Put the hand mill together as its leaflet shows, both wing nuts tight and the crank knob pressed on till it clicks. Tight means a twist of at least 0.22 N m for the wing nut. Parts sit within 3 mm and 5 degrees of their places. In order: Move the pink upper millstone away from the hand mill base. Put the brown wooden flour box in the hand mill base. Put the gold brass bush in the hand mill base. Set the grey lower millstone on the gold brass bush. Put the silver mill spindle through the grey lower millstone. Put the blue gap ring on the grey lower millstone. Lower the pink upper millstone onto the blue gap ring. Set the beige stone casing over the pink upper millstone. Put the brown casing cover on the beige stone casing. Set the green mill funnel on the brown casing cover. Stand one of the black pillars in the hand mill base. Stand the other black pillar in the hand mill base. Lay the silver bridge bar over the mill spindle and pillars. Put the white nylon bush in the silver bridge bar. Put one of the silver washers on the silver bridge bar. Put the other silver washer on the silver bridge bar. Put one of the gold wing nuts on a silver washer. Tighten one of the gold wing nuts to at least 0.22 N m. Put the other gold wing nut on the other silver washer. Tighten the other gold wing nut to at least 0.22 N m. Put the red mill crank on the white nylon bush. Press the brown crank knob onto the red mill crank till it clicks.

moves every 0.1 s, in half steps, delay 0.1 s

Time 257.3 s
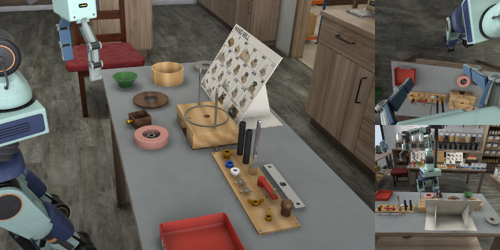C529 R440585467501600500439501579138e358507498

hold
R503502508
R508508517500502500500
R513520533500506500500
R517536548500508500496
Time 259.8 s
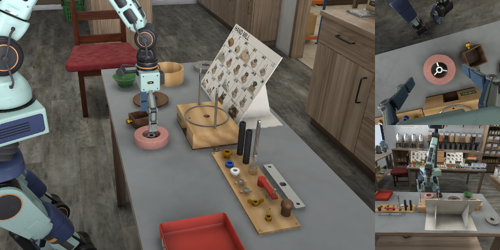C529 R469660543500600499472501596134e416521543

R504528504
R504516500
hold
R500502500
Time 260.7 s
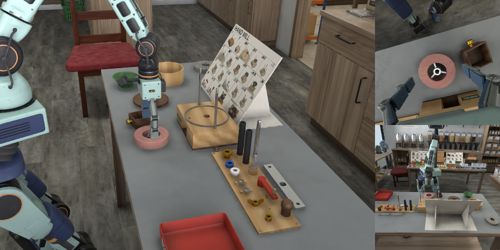C529 R470666544500600499472501596134e421525545

R502530502
R502526500
R502514500
hold
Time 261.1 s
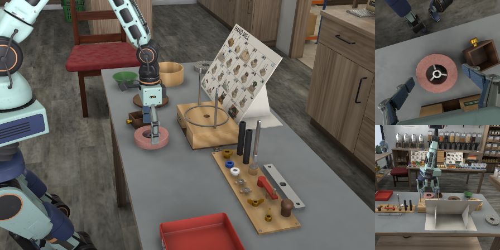C529 R470672544500600499472501596134e425529546

R500500500
R500500500500500500460
R500500500500500500460
R500500500500500500460
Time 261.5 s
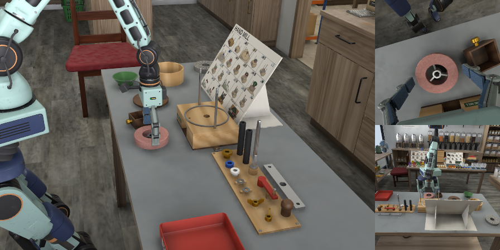C529 R471672544500600499472501596132e425529546

R500500500500500500460
R498502502502500500460
R498502502502500500490
R498502502502500500490
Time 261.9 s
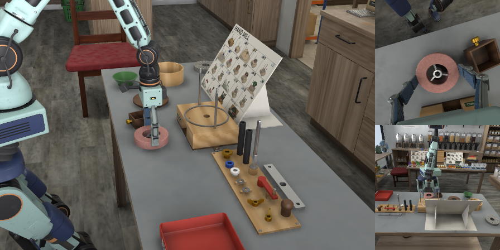C529 R471672544501600499473501596115e425529546

R498502502502500500490
hold
hold
hold
R498502502500500502500
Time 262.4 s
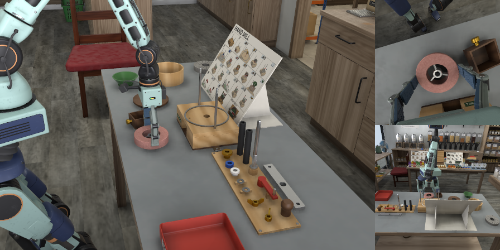C529 R471672544501600499473501596115e425529546

hold
hold
hold
R499490492e494494499
R500480482
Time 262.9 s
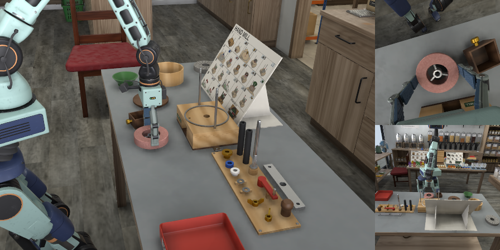C529 R471672544501600499473501596115e425529546

R500474464
R498472446
R497478432500500498500
R498486426
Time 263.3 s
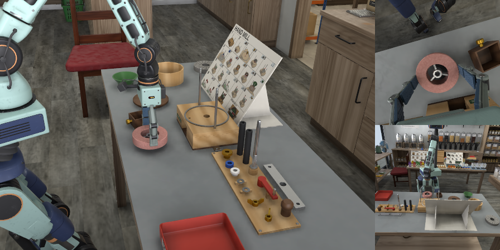C529 R470668535501600500472501596115e423525540

R495498434
R497506450
R497514472
R499518488
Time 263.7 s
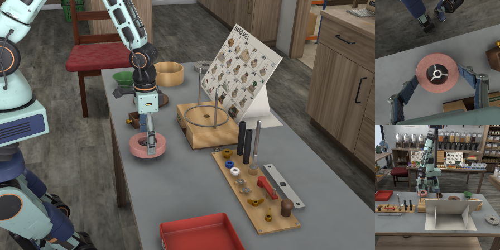C529 R469668523501600500473501596115e425524534

R500514496
R500508500
hold
hold
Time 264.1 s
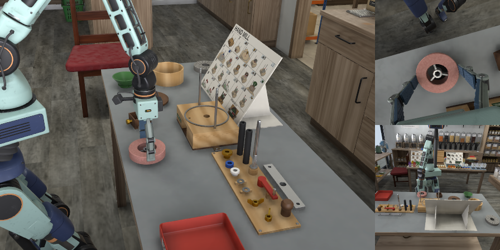C529 R469672521501600499472501596115e428526533

R500496500
hold
R500500500500500500515
R500500500500500500511
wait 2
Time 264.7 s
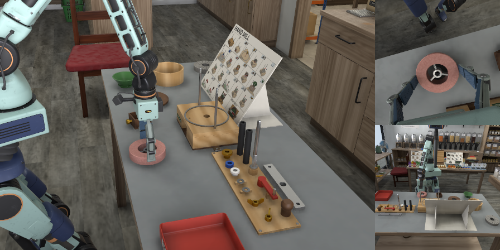C529 R469672521501600499473501596122e428526533

R498498500
R497482506500498500500
R492466515500498498460
R482456536500494496460
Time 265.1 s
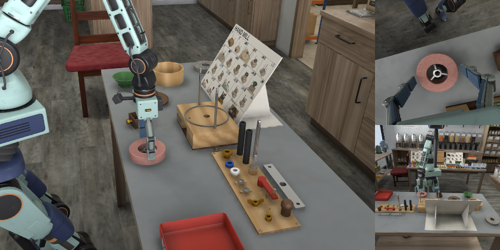C529 R469670522501600499472501596126e427525533

R472454559502492496460
R460458577502490496460
R455460587503488494460
R453464591503486494460
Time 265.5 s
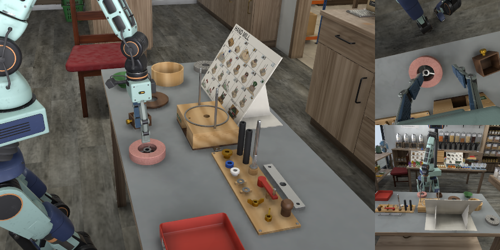C529 R463661533505600500467501594081e414518537

R453470591503486494471
R453476589503486494500
R453482585505486493500
R462496574506488495500
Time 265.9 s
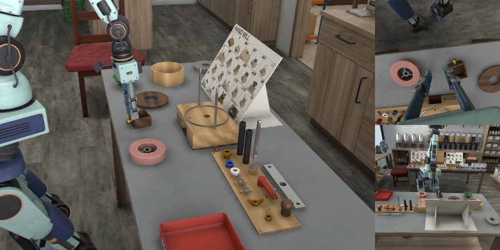C529 R453654553510599503457502590038e400513540

R470510557504492498500
R485522534502496500500
R494528515
R500522504
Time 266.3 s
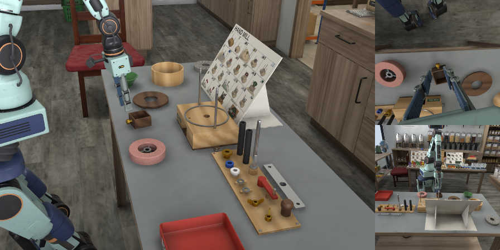C529 R447655566513599506452501588038e396513544

R500512500
R500504500
hold
hold
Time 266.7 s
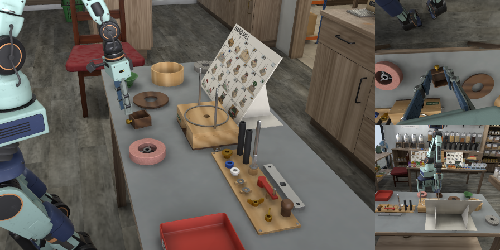C529 R447659566513599506451501587038e399514545

hold
R502518500
R504536500
R504544500
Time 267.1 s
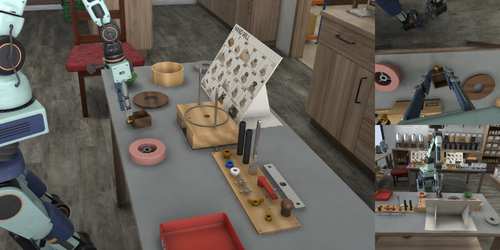C529 R447661566513599506451501587038e401515546

R502544498
R500540498
R500532500
R500518500
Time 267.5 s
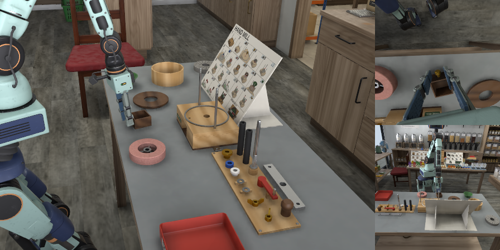C529 R447670566513599506452501587038e409520549

hold
hold
R500500500500500500462
hold
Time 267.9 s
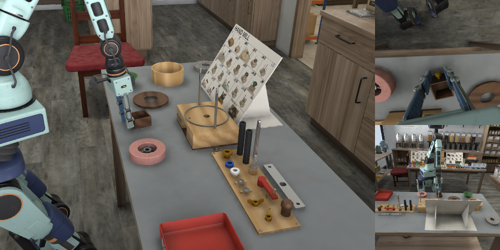C529 R447672566513599506451501587038e412522550

hold
hold
hold
hold
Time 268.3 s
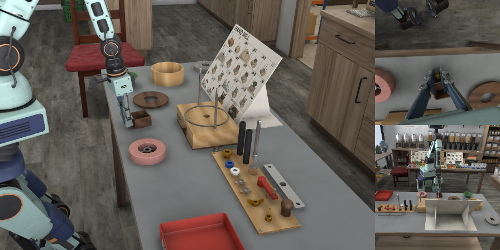C529 R447672566513599506451501587016e412522550

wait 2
R506486497
R514472495500502500500
R531470485500506500500
R549476473500512500500
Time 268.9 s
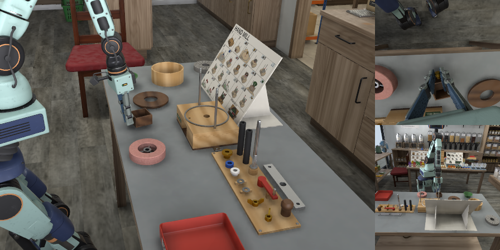C529 R449669565513599506452500588016e410520548

R568480463500516500500e513502489
R576484458500518498500e519508492
R578490458500518498500e527512493
R576496460500516498500
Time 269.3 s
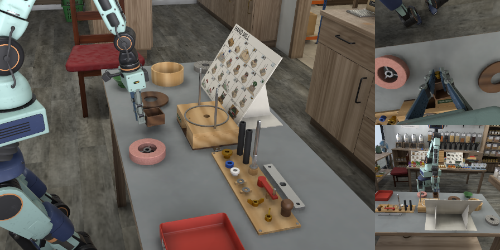C529 R462665558513599505462500592016e412520546

R563506465500512498500
R547514473500510498500
R526522483500506498500
R509524493
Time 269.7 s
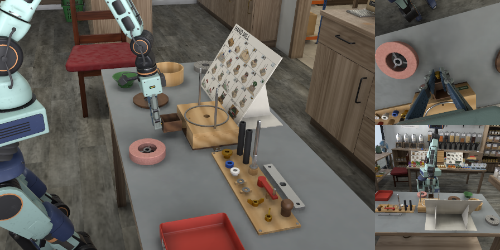C529 R475666550514599504471500596016e419524544

R502518500
R500512500500502500500
hold
hold
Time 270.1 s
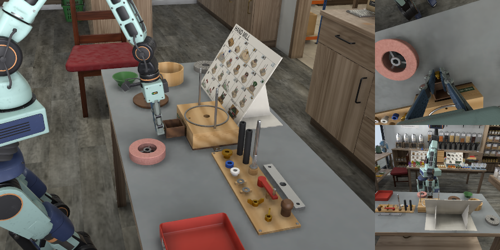C529 R477670549514599503472501596016e423527545

hold
hold
R498500500500502500500
R500500502
R506502501
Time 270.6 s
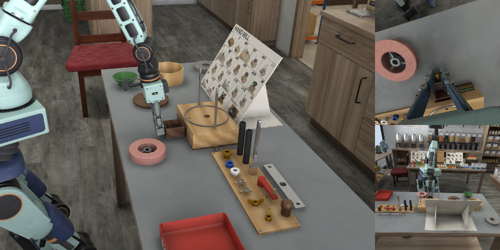C529 R477670549514599503473501596016e423527545

R510502501
R508500499
R504498500
R504498502
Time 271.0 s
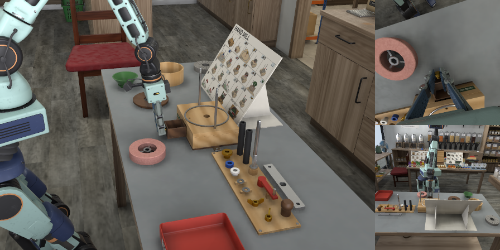C529 R478670550514599503474501596016e424527545

R504500502
R504500502
R506500503
R508498503
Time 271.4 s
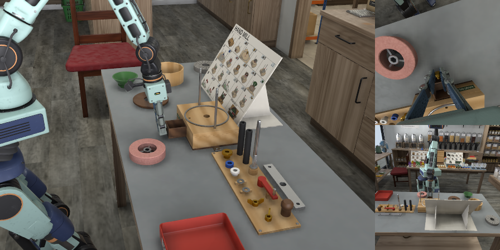C529 R479670550514599503474501596016e424528545

R506500501
hold
hold
R500498500
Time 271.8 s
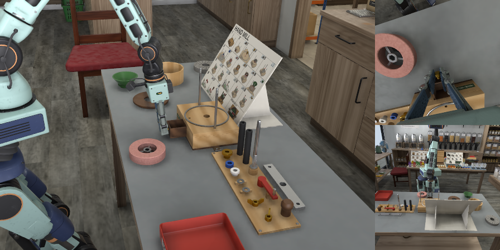C529 R480670550514599503474501596016e425528546

hold
R512500503
R531500509
R546500513
R550500517
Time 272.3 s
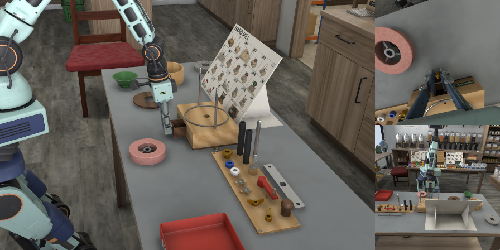C529 R485670552514599503474501596016e426529546

R546500515
R535500510
R521498506
R508498503
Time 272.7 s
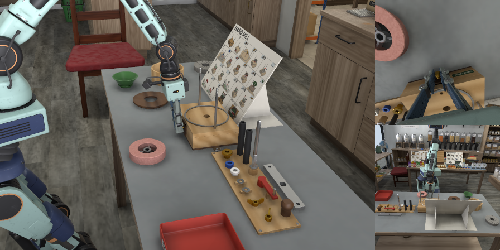C529 R493670554514599503474501596016e429534549

hold
hold
R500500500500500500517
hold
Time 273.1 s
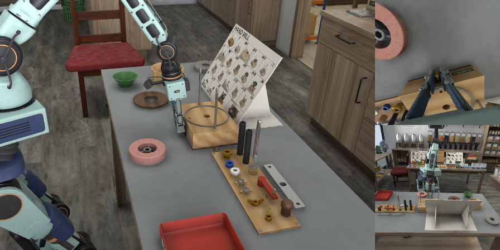C529 R494670554514599503474501596016e430534549

hold
hold
hold
hold
R500490500
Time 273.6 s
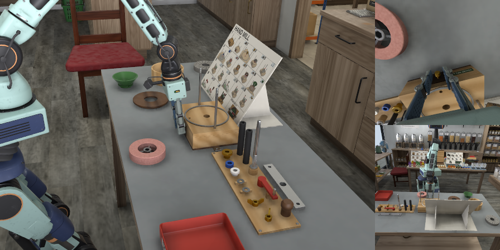C529 R494670554514599503474501596033e430534549

R500474500
R500454500
R500440498
R505436487
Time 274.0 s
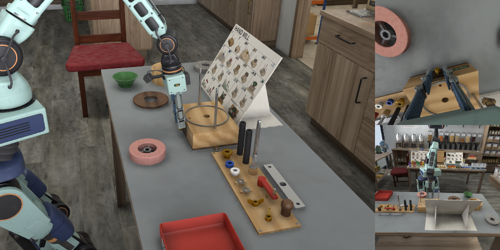C529 R494663554514599503474501596033e427531548

R513444472500500502500
R523460449499500506512
R528476427497500508500
R539488413497500508500
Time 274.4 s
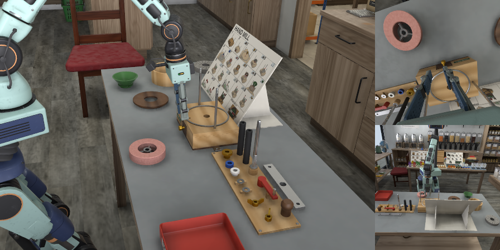C529 R497652546512599503474501596040e423526544

R549496412499498508500e545526471
R562500417499498508500
R570504424497500508500
R580508435497500506500
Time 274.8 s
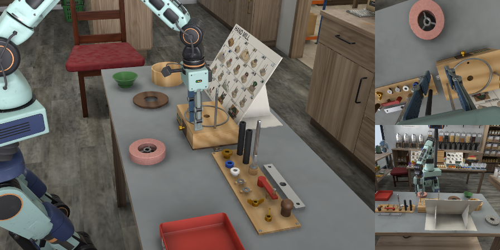C529 R509651528505600501473500596046e433531537

R587516449498500504500
R583520467498500502500
R572524480498500502500
R551526491
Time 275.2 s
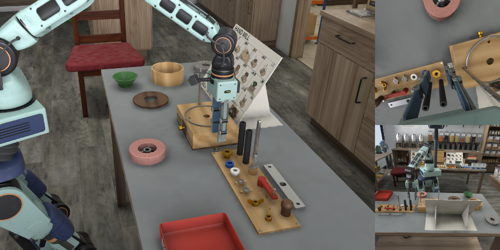C529 R527654518500600500473500596046e447547531

R530530497
R514526501
R506516501
R502508502
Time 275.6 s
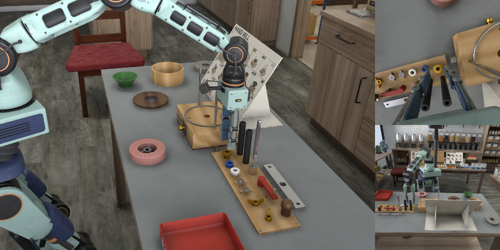C529 R532660517500600500473500596046e453557529

hold
hold
hold
R500516500
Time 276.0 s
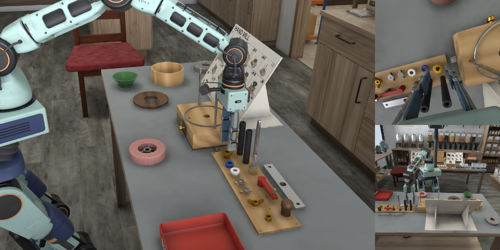C529 R533661517501600500473500596046e453557529

R500532500
R500536500
R500528500
R500516500
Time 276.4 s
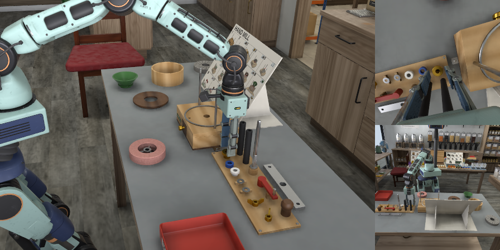C529 R533667517500600500473500596046e454560529

R500506500
hold
R500500500500500500460
R500500500500500500460
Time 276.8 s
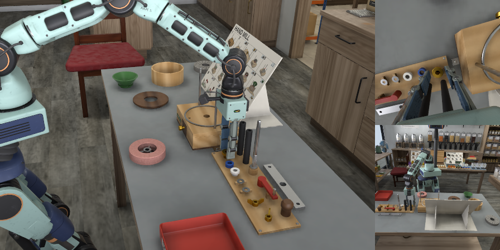C529 R532668517501600500473500596046e455561529

R500500500500500500460
R500498500500500500463
hold
hold
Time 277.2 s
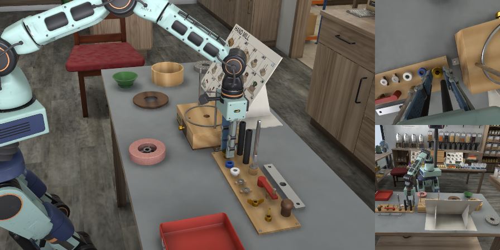C529 R532668517500600500473500596033e455561529

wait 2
R492482501
R478462504
R455448509
R433444517
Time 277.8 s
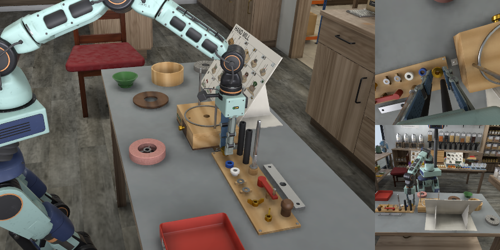C529 R530664518501600500473500596033e453556529

R421442530
R418444545
R420452561e434436537
R431462574
